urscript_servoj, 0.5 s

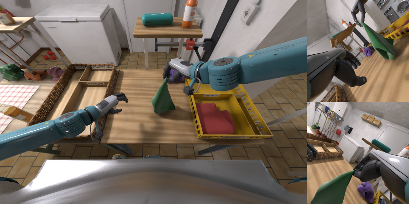R joints 120 43 -127 133 18 -42 109, 454 -60 260, 22 34 -91, 84 41 36, 0, tips 14 45 122, 21 55 125, 4 49 122. L joints 20 68 -55 135 -11 -29 66, 394 158 133, 41 -29 -87, -71 50 -50, 40, tips 15 -19 124, 21 -75 125, 4 -75 125. Torso joints 341. Base. Head 0 57. Camera 126 0 583, 54 0 -84, 0 -100 0
servoj([2.0925, 0.7452, -2.2115, 2.3232, 0.3161, -0.7262, 1.9011]) # right
rq_move(255) # right
set_thumb([0.014, 0.045, 0.122]) # right
set_index([0.021, 0.055, 0.125]) # right
set_middle([0.004, 0.049, 0.122]) # right
servoj([0.3445, 1.1785, -0.9516, 2.3607, -0.1995, -0.5137, 1.1452]) # left
rq_move(147) # left
set_thumb([0.015, -0.019, 0.124]) # left
set_index([0.021, -0.075, 0.125]) # left
set_middle([0.004, -0.075, 0.125]) # left
set_torso([0.341])
set_base([0.000, 0.000, 0.0000])
set_head([0.0009, 1.0002])

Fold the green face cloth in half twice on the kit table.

servoj([2.1276, 0.7272, -2.1534, 2.3934, 0.4430, -0.9161, 2.0079]) # right
set_thumb([0.018, 0.064, 0.113]) # right
set_index([0.020, 0.039, 0.118]) # right
set_middle([0.004, 0.046, 0.121]) # right
servoj([0.3324, 1.1799, -0.9443, 2.3714, -0.2123, -0.5276, 1.1544]) # left
set_index([0.021, -0.074, 0.125]) # left
set_torso([0.339])
